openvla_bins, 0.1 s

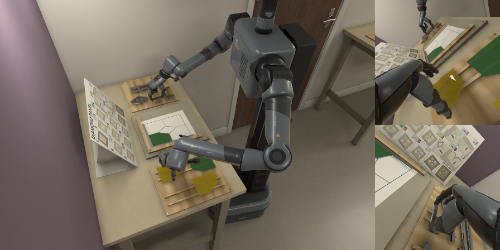R -179 -164 1541, -1 68 73, -94 24 -24, 31, tips 17 12 123, 26 75 125, 6 44 65, -13 42 59. L -82 193 1203, -10 69 71, 38 69 -61, 96, tips 17 9 123, 29 -103 124, 6 -104 124, -13 -40 66. Base. Camera 1061, 0 -68 -73

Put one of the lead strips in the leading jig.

133 134 115 128 114 112 42 128 128 128 128 128 128 128 128 128 128 128 128 128 128 128 128 128 128 255 128 128 128 128 128 128 128 128 128 128 128 128 128 128 128
